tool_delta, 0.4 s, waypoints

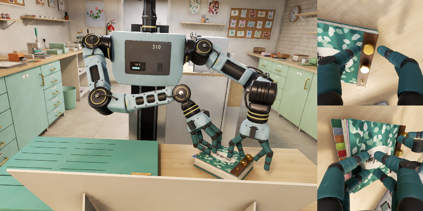R 206 387 667, 51 77 -39, 61 -64 -47, 6, tips 19 -9 129, 19 14 131, -19 14 131, -19 -9 129. L 311 383 609, 0 100 0, 85 0 -53, 27, tips 19 20 131, 19 -24 132, -19 -56 131, -19 56 131. Base. Camera 441, 1 33 94, 100 -4 0

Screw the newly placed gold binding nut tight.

R499498503500500500506t500494502i500499500m500500500r500495502 L501505501500500470499t500500500i500500500m500500500r500501500 B500500500
